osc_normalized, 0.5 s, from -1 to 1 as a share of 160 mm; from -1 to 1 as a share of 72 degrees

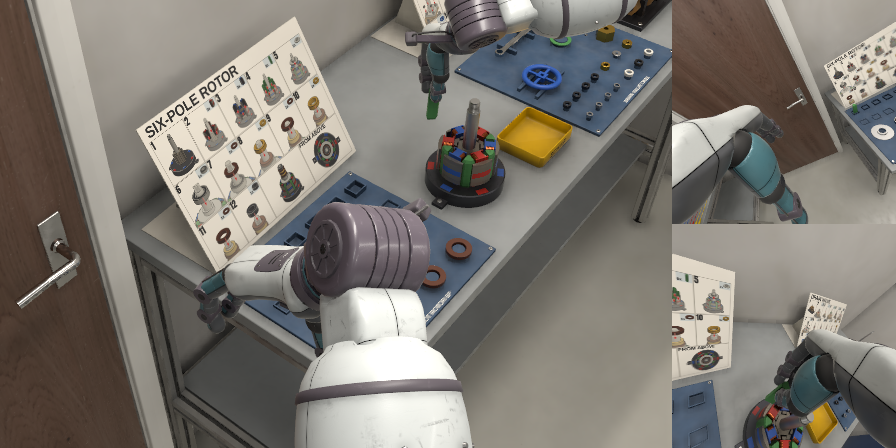R 751 -394 220, 2 2 -100, 59 -81 0, 6, tips 21 44 153, 34 69 155, 9 70 154. L 585 356 438, 0 0 -100, -100 0 0, 119, tips 21 14 152, 30 -130 154, 6 -130 154. Camera 219 851 1242, 36 -60 -72, -86 -51 0

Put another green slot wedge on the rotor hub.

[-0.133, -0.238, -0.296, -0.002, 0.005, -0.127, 1.00, 0.000, -0.025, 0.011, 0.006, 0.009, 0.006, 0.002, 0.015, 0.008, 0.000, -0.001, 0.000, 0.000, 0.000, 0.000, -1.00, 0.000, 0.000, 0.000, 0.000, 0.000, 0.000, 0.000, 0.000, 0.000]
